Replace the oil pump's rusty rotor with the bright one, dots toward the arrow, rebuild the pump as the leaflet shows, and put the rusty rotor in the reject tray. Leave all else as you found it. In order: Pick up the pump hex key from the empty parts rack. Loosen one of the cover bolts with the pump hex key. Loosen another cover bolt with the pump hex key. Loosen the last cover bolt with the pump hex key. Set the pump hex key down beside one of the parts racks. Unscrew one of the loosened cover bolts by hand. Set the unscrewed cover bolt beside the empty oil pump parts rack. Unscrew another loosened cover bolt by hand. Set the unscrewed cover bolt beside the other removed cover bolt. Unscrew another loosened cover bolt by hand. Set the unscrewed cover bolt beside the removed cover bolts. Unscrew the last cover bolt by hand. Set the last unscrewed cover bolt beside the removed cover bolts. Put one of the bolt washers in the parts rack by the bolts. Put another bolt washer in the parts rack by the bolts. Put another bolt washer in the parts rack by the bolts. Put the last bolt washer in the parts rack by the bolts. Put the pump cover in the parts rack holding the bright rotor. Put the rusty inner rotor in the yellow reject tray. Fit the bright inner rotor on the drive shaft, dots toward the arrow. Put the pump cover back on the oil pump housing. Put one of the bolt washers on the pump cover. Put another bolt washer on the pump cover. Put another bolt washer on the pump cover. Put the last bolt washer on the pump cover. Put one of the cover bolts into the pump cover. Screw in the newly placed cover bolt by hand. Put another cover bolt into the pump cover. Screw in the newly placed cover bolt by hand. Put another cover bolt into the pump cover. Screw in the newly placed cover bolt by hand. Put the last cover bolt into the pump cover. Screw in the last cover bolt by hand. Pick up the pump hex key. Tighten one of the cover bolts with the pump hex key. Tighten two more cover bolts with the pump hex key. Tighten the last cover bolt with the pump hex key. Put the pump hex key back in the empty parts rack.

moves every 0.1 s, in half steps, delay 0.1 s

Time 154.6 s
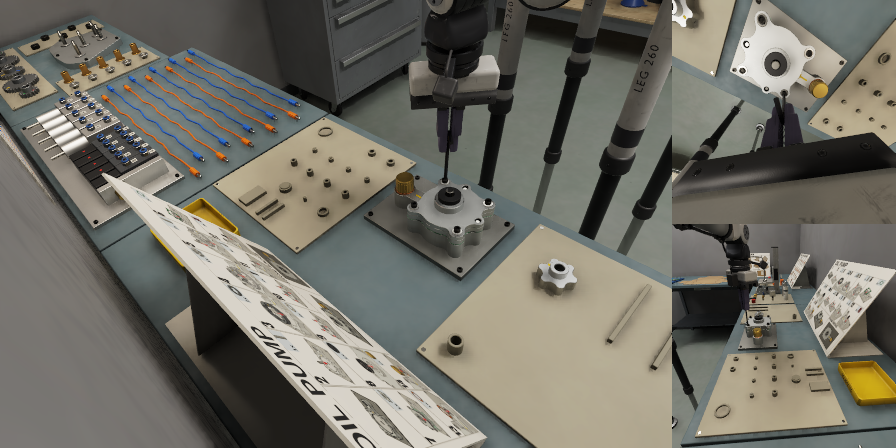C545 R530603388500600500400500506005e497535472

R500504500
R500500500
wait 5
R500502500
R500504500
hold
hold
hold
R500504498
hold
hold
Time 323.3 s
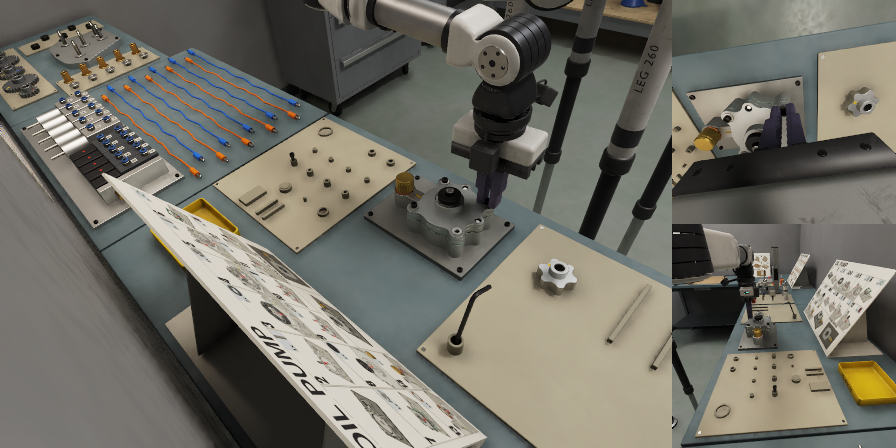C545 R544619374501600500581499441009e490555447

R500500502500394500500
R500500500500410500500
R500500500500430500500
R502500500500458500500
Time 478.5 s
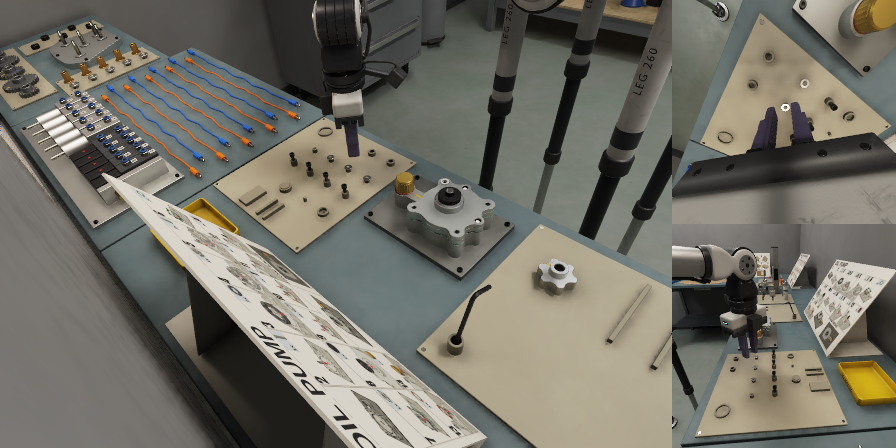C545 R496620416500600500502500400021e509553506

R570476451
R570478449
R568484445
R568490443
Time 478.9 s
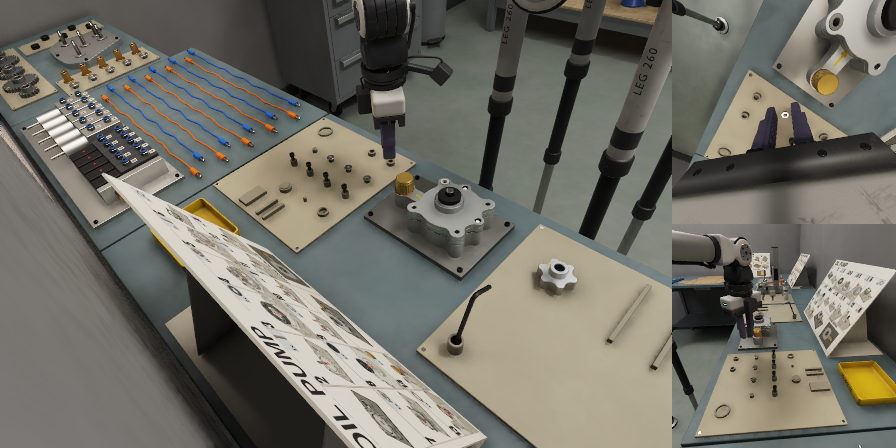C545 R511615405500600500502500400021e504549496

R568496441
R566500442
R556504448500500500500
R543510458
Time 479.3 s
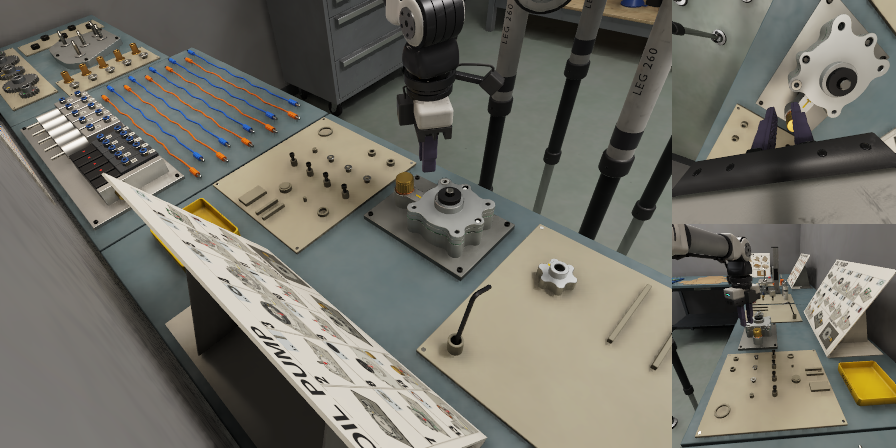C545 R525614392500600500502500400021e497546480

R523520477
R510526492
R502518500
hold
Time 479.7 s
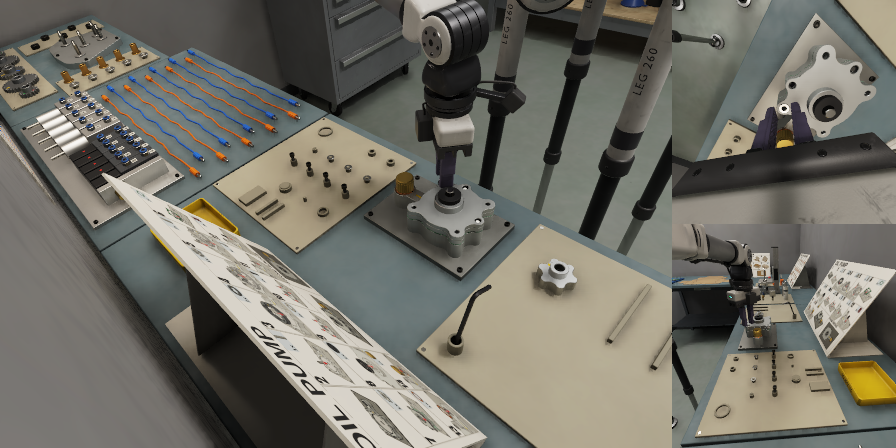C545 R530618388500600500502500400021e494547470

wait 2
R500500500500500500497
R500502500
R500504500500500500507
hold
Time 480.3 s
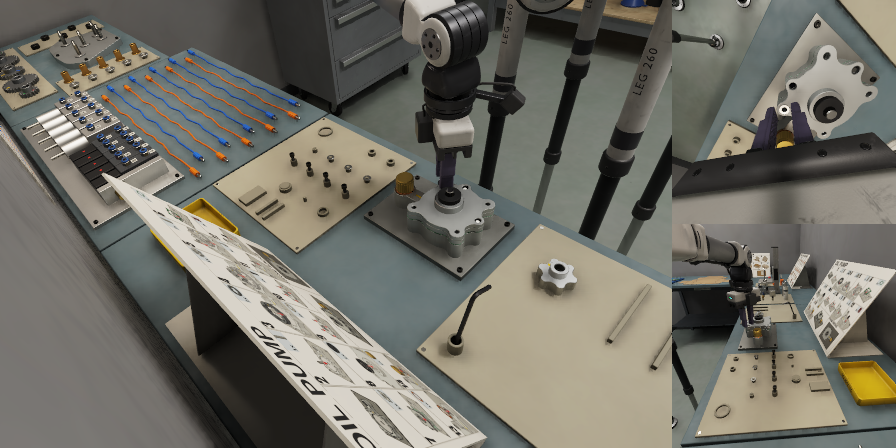C545 R530619388500600500502500400021e494547470

hold
R502500500
hold
R500500500
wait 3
R500502500
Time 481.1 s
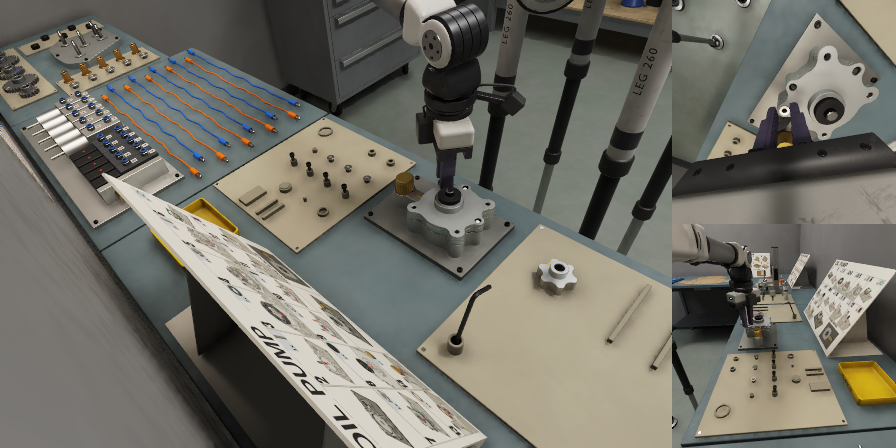C545 R530619388500600500502500400018e494547470

hold
R500502500
hold
hold
R500502500500500500497
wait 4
R500502500500500500497
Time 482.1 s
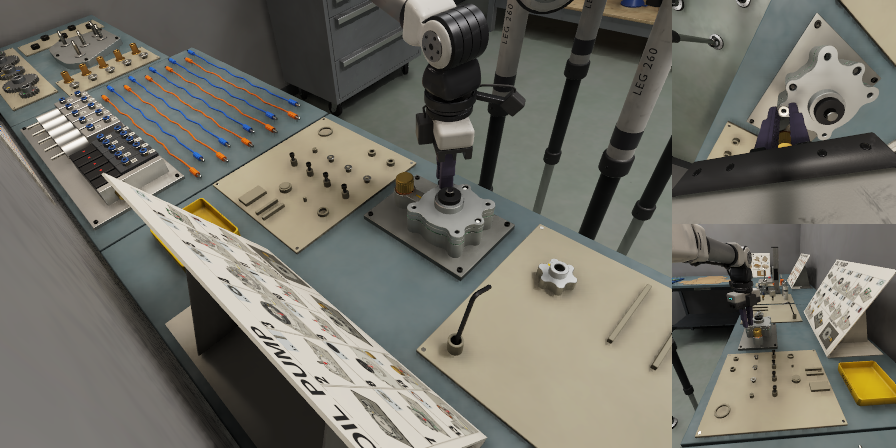C545 R530619388500600500502500400015e494547470

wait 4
R500486500
R496474502
R479476517
R463484533
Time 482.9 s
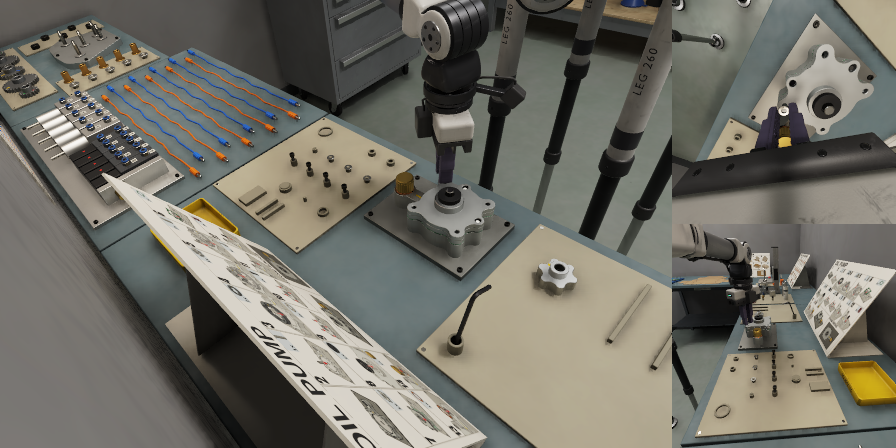C545 R529616389500600500502500400015e494546471

R450494548
R444502554
R440504556
R438504554
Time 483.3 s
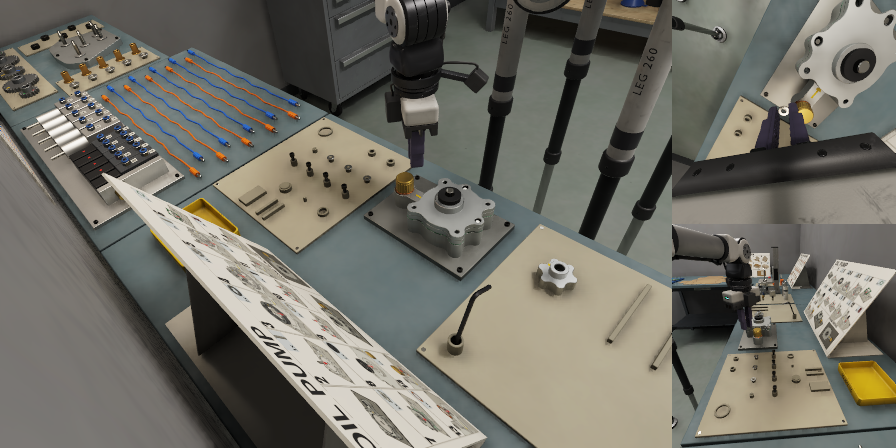C545 R518615399500600500502500400015e499547486

R436508552
R438512552
R438516552
R436516550
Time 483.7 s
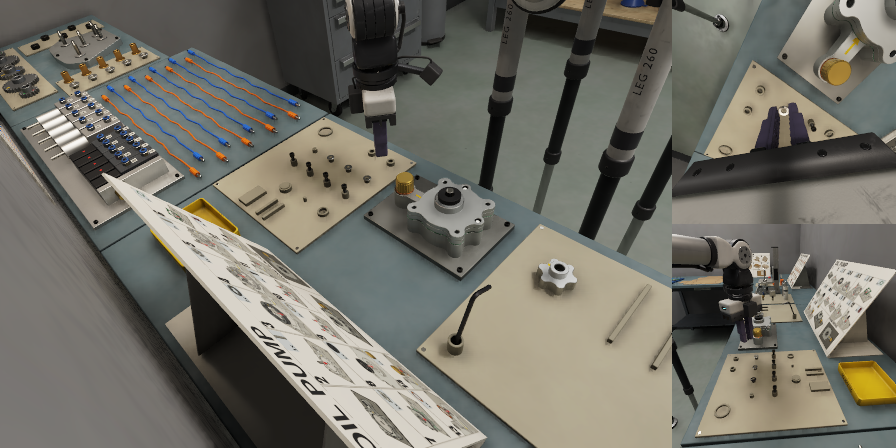C545 R504617411500600500502500400015e505549500

R436514548
R438512548
R438512550
R436512550
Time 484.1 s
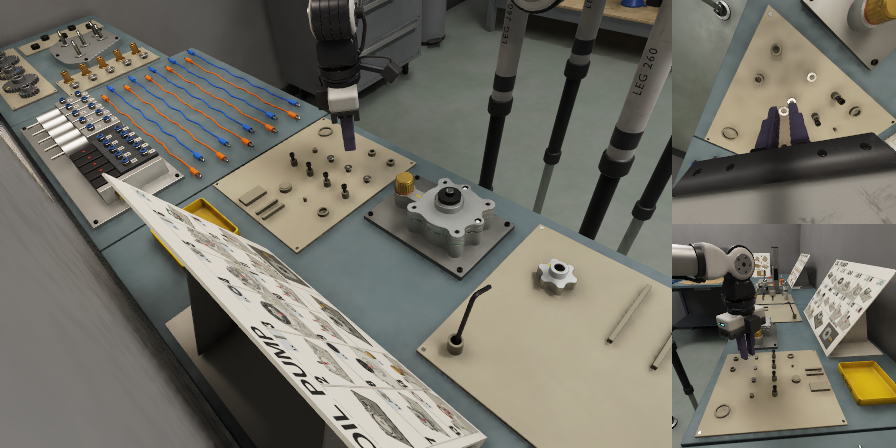C545 R490620422500600500502500400015e511552508

R436512550
R440514548
R449518542
R461524531
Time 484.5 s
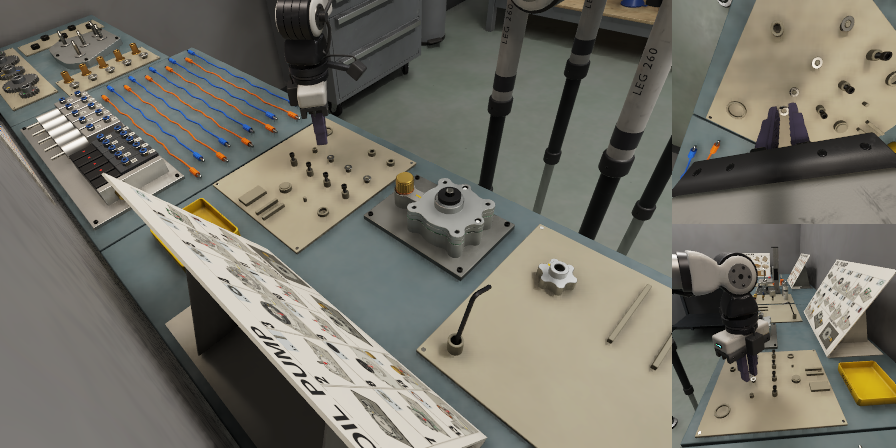C545 R477623432500600500502500400015e515554513

R479528517
R494528504
R500516500
hold
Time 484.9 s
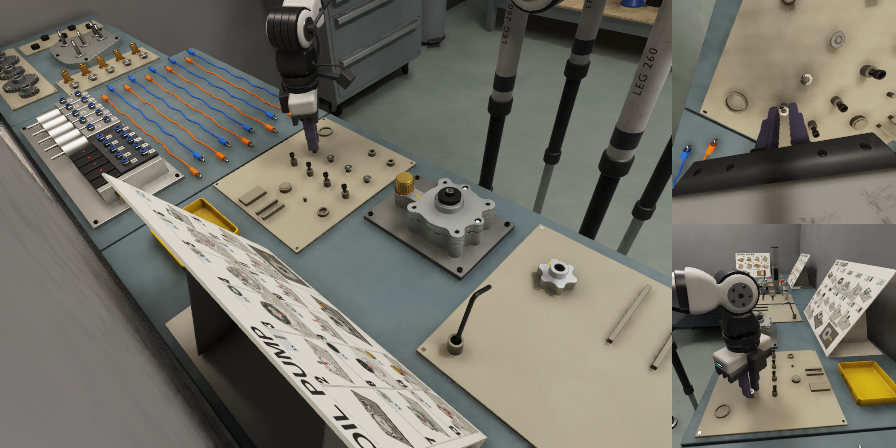C545 R473629436500600500502500400015e516557515

hold
R500502500
R498504500
hold
R500502500
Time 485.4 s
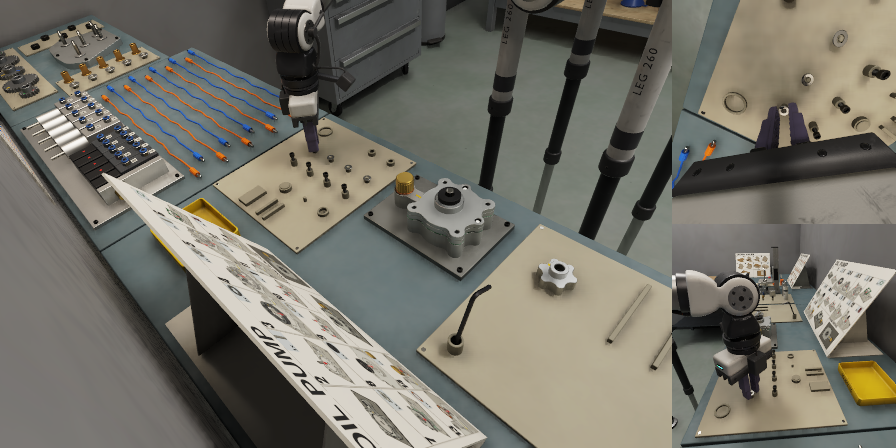C545 R473629436500600500502500400015e516558514

R502502500
R500504500
hold
hold
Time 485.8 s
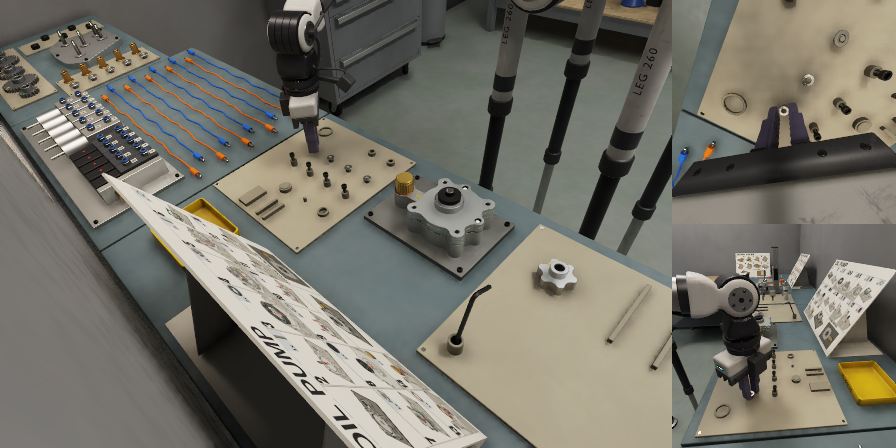C545 R473630436500600500502500400015e516558514

hold
R500500500500500500524
hold
hold
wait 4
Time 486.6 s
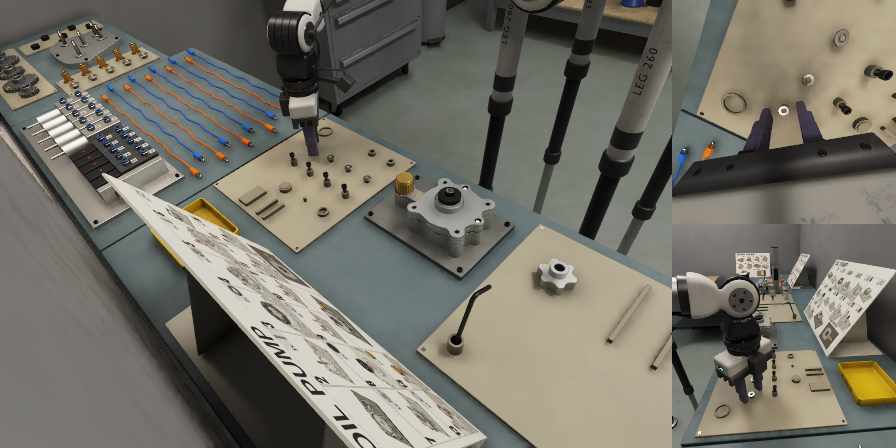C545 R473630436500600500502500400039e516558514

hold
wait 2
R502482500500500500506
R506464496
R521462479
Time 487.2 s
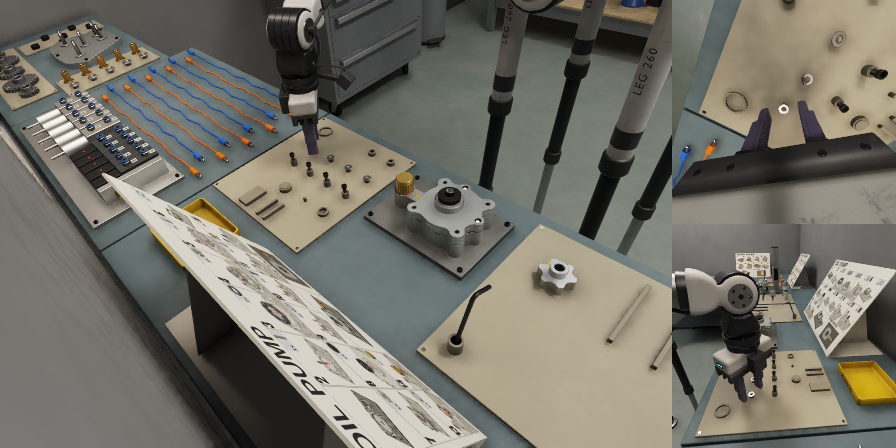C545 R473627436500600500502500400039e516558515

R537468463
R550474448
R558476442
R562478438
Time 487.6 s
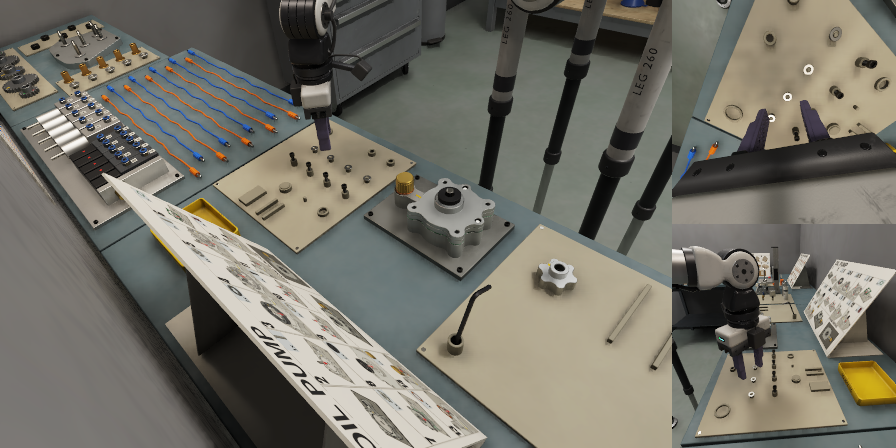C545 R482620427500600500502500400045e514553512

R562480436
R562480432
R562478432
R562478432
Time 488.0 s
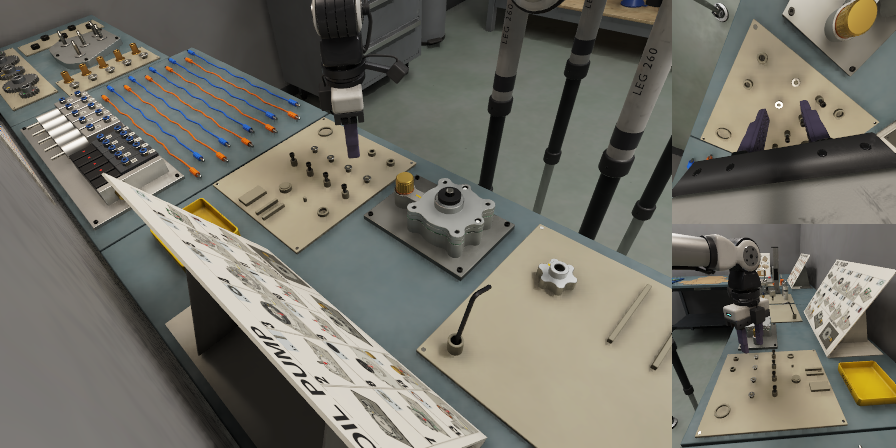C545 R496616412500600500502500400045e508549503

R562478434
R562478438
R562480438
R562482438
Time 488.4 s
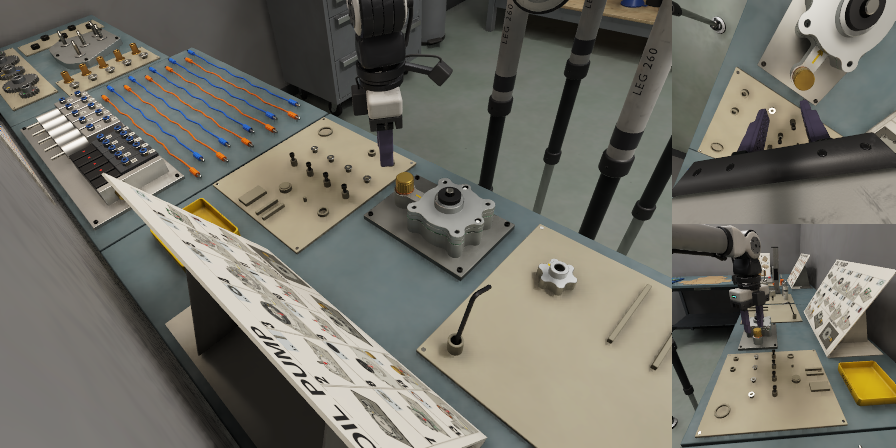C545 R509611398500600500502500400045e501545490

R560484436
R560490432
R558498432
R548504440
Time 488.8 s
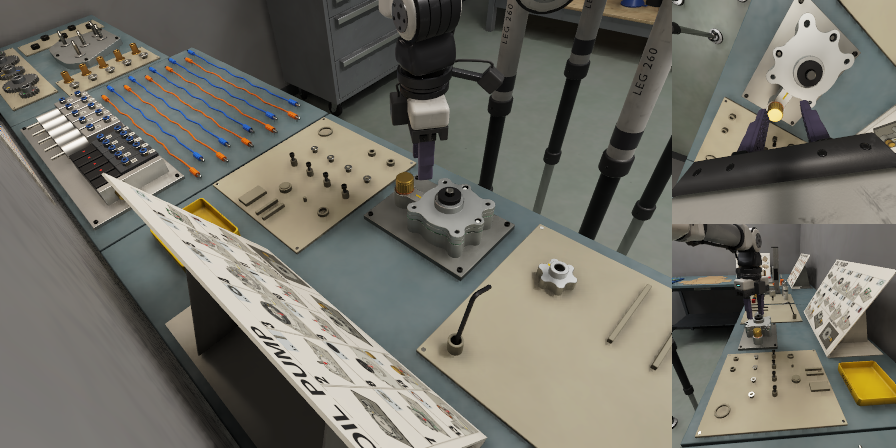C545 R522608384500600500502500400045e495541472

R538508451
R523518471
R510526490
R500520498
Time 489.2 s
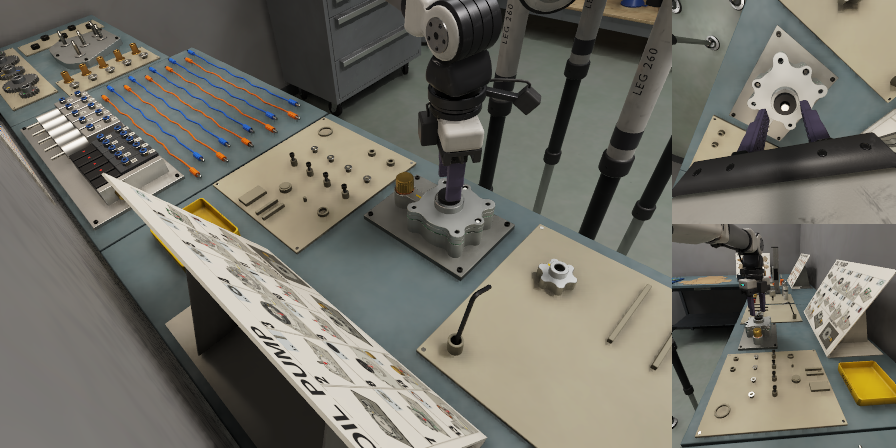C545 R529611375500600501502501400045e493541458

hold
R500500500
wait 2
R500502500
R500506500
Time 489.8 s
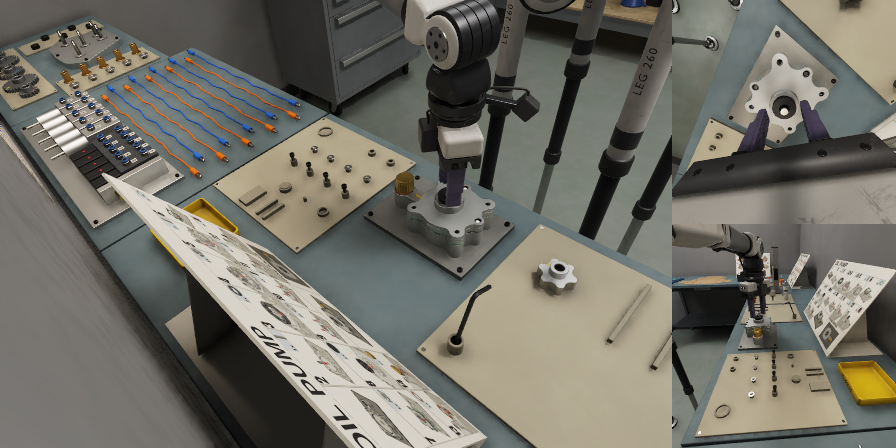C545 R529613375500600500502500400045e493542457

R502508500
R502510500
R502508500
R500506500
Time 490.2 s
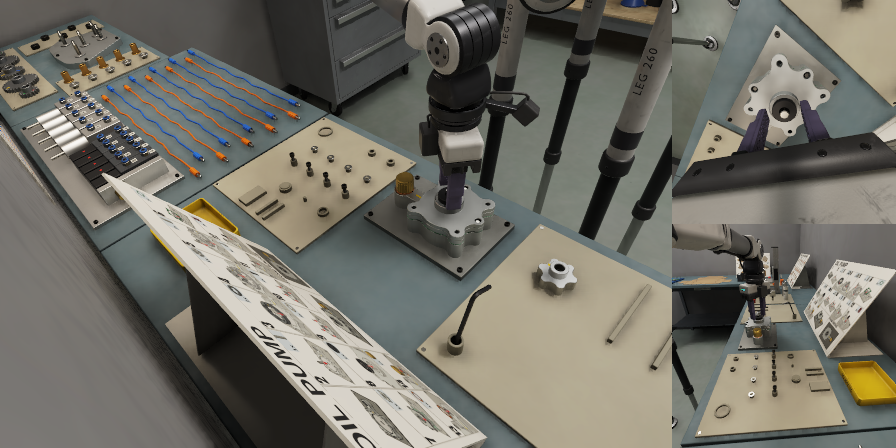C545 R530615375500600500502500400045e493543457

R500504500
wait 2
R500500500500500500460
R500500500500500500460
R500500500500500500460
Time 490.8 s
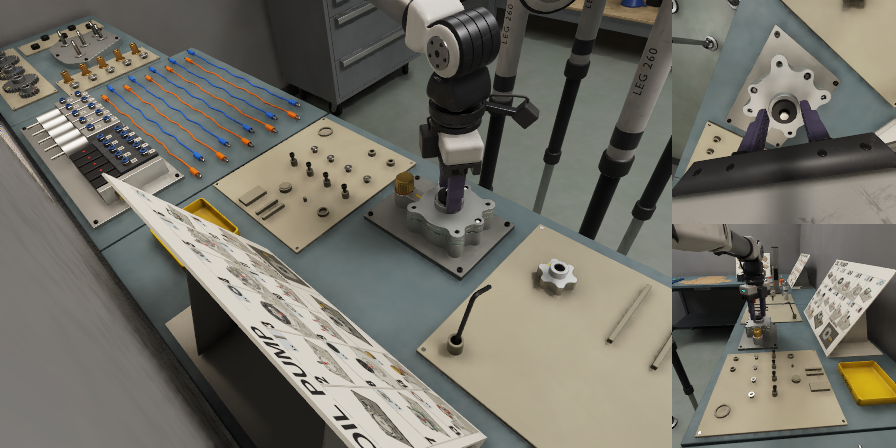C545 R530615375500600500502500400045e493543457

R500500500500500500460
R500500500500500500490
R500500500500500500490
R500500500500500500490
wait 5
R500498500
R500496500
hold
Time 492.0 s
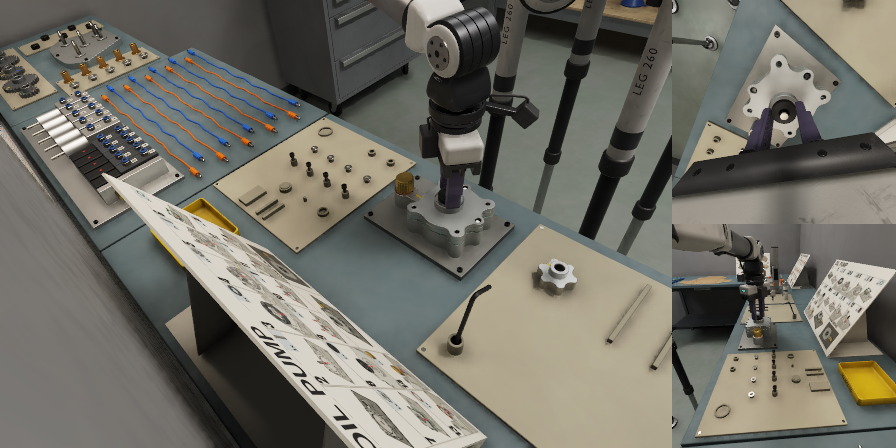C545 R530615375500600500502500400032e493543457

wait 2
R500496500
hold
R500496500
R500496500
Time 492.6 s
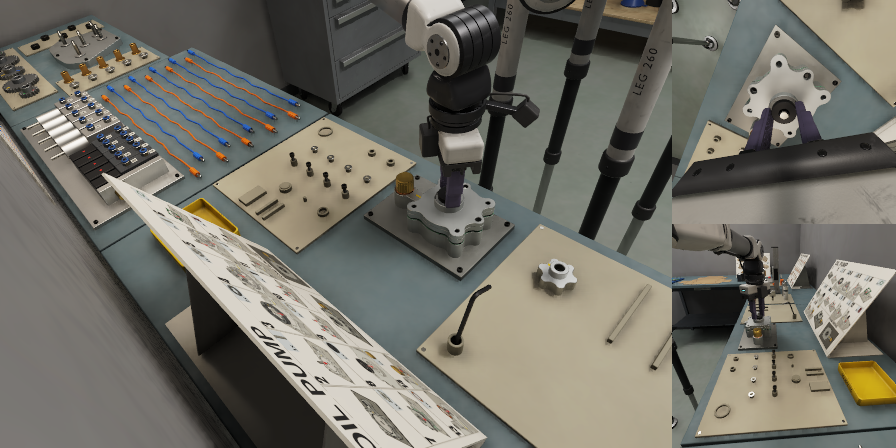C545 R530615375500600500502500400032e493543457

hold
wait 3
R502496500
hold
R500496500
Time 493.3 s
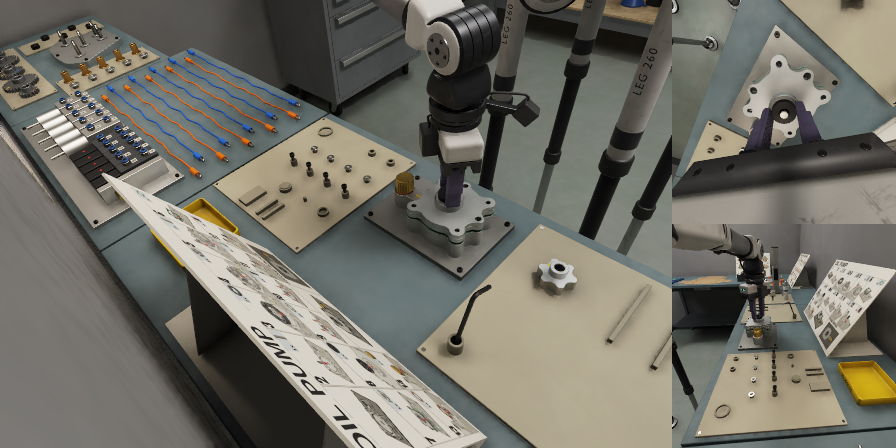C545 R530614375500600500502500400032e493543457

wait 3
R500500500
R500502500
R500502500
R500502500
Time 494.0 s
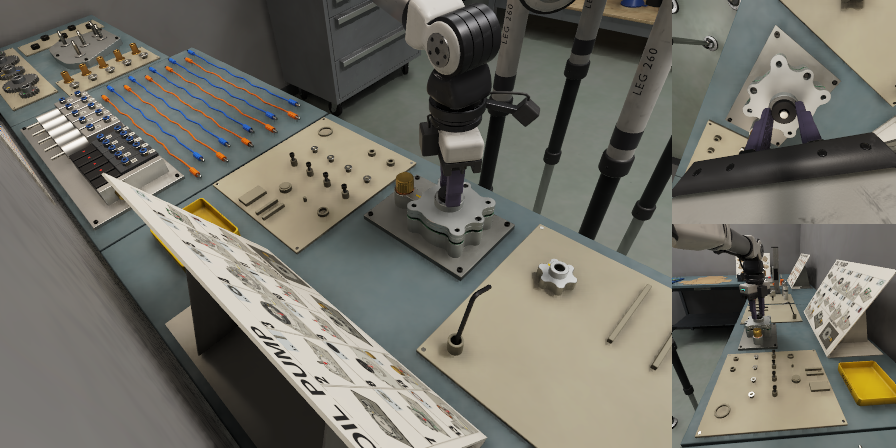C545 R530615375500600500502500400032e493543457

R500502500
R500502500
hold
hold
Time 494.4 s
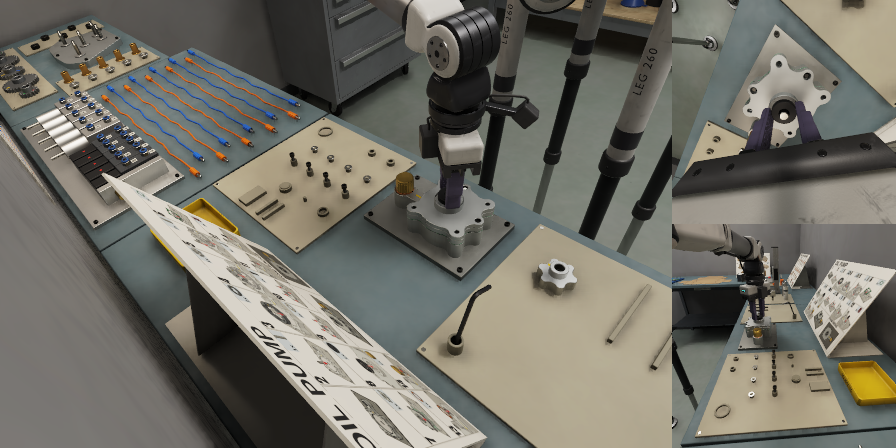C545 R529615375500600500502500400032e493543456

R500500500500500500522
hold
hold
hold
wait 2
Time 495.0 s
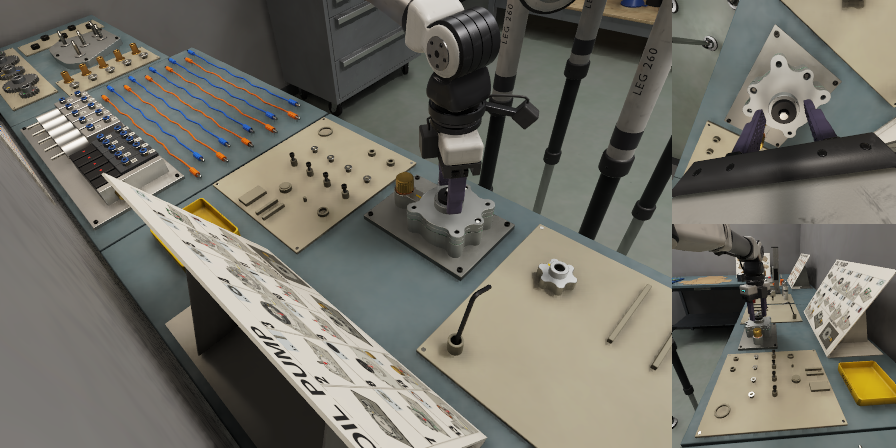C545 R529615375500600500502500400054e493543456

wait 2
R500504500
R500508500
R500510500
R500512500
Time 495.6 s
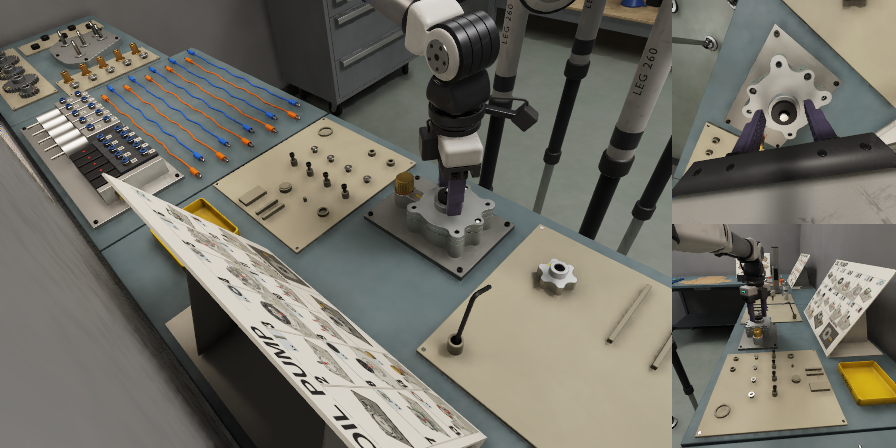C545 R529617375500600500502500400054e493544456

R500510500
R500506500
hold
hold
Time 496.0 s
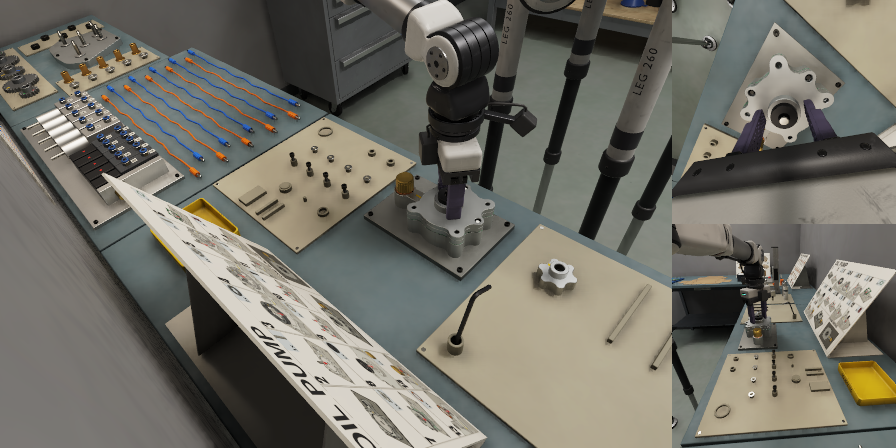C545 R529618375500600500502500400054e492545456

hold
R500500500500500500460
R500500500500500500460
R500500500500500500460
R500500500500500500460
R500500500500500500490
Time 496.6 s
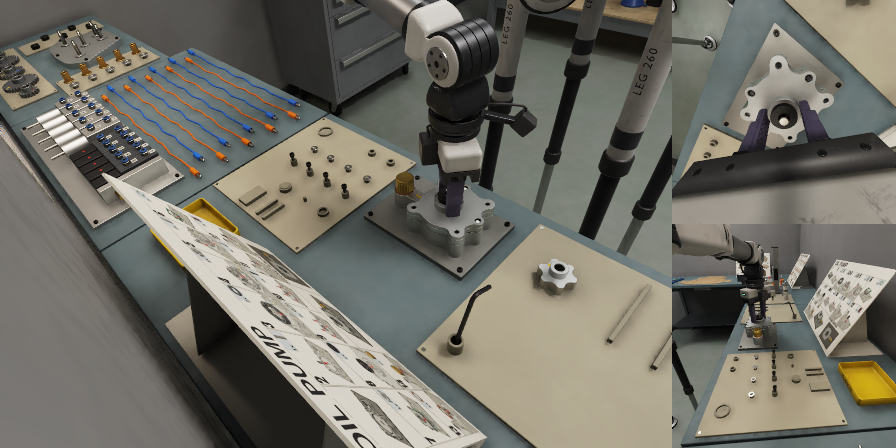C545 R529618375500600500502500400043e492545456

R500500500500500500490
R500500500500500500490
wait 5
R500498500
R500494500
R500492500
R500490500
R500488500
R500488500
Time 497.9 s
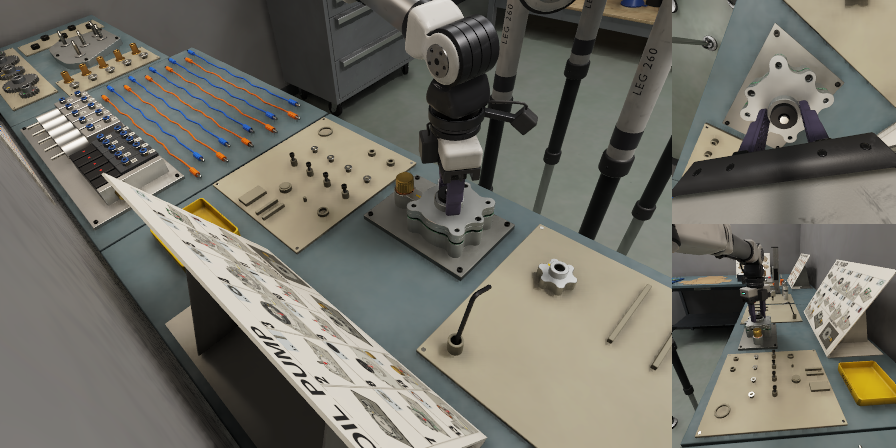C545 R529617375500600500502500400043e492544456

R500484500
R500484500
R500486500
R500488500
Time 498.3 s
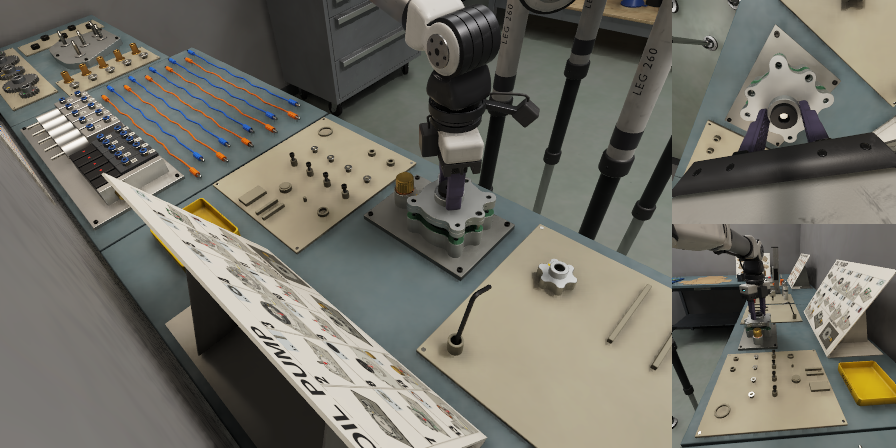C545 R529614375500600500502500400043e493543457

R500488500
R500486500
R500486500
R500488500
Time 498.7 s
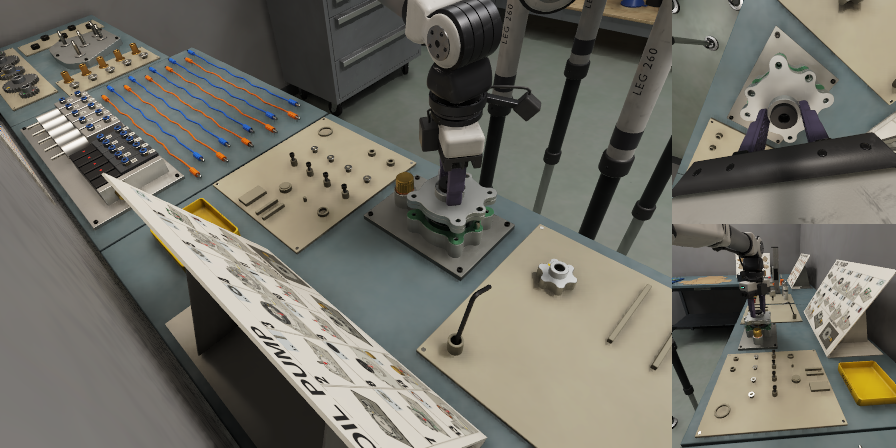C545 R529612375500600500502500400043e493542457

R500488500
R500486500
R500486500
R500486500
